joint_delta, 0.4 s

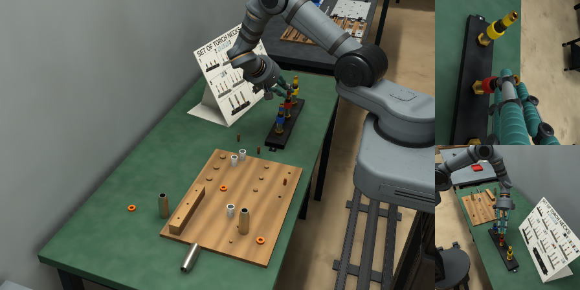R joints 31 -12 55 104 -80 65 46, 436 -390 143, -38 -65 -66, -32 -58 75, 19. Torso joints 872. Base. Camera 168 997 892, 29 -76 -58, -93 -36 0

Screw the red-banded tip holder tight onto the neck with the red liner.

R500500501500498500501515 B500500500
